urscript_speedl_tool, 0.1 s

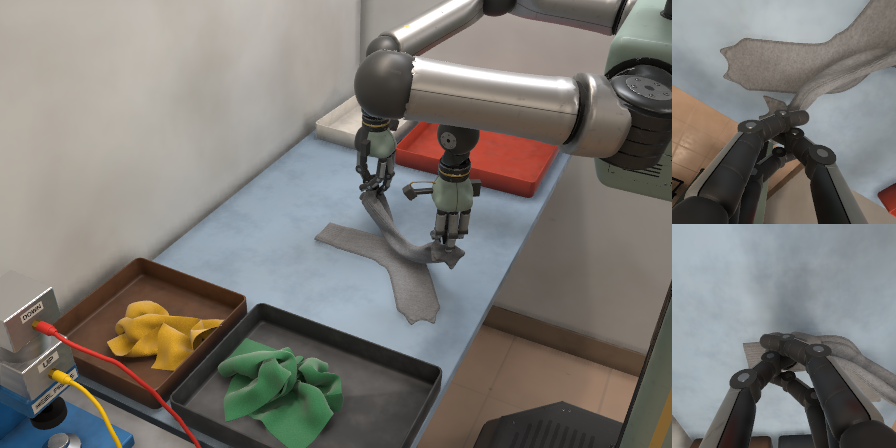R 85 817 1354, 0 100 1, 88 0 -47, 0, tips 0 4 141, 23 -15 138, 0 17 152, -23 -16 138. L 222 813 1139, 0 100 0, -7 0 100, 0, tips 0 -7 141, 23 16 138, 0 -19 152, -23 16 138. Base. Camera 933, 0 56 83, 100 0 0

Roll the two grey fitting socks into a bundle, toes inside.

speedl(in_tool([0.064, 0.032, -0.027, 0.00, 0.00, 0.00]), a=5) # right
rq_move(255) # right
set_thumb([0.000, 0.000, 0.000]) # right
set_index([0.000, 0.000, 0.000]) # right
set_middle([0.000, 0.000, 0.000]) # right
set_ring([0.000, 0.000, 0.000]) # right
speedl(in_tool([-0.057, 0.034, -0.021, 0.00, 0.00, 0.00]), a=5) # left
rq_move(255) # left
set_thumb([0.000, 0.000, 0.000]) # left
set_index([0.000, 0.000, 0.000]) # left
set_middle([0.000, 0.000, 0.000]) # left
set_ring([0.000, 0.000, 0.000]) # left
set_base([0.000, 0.000, 0.00])
